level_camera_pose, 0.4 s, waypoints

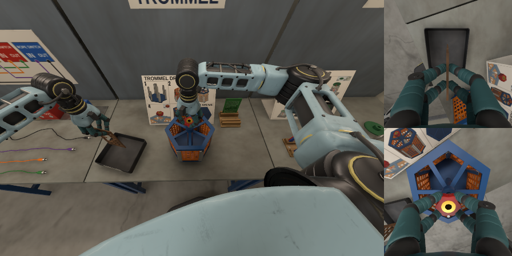R -11 442 332, 0 100 0, 88 0 -48, 19, tips 19 -16 130, 19 18 131, -19 19 130, -19 -18 131. L -379 454 290, 0 100 0, 26 0 97, 0, tips 19 6 131, 19 -8 130, -19 -8 130, -19 6 130. Base. Camera 695, 0 83 55, 100 0 0
R497611333500600500588500452019t500500500i500500500m500500500r500500500 L405613323500600500526500597000t500500500i500500500m500500500r500500500 B500500500

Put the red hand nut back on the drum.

R497611333500600500588500452004t499517493i500470484m500470485r500530484 Lt500486493i500525485m500522488r500478487
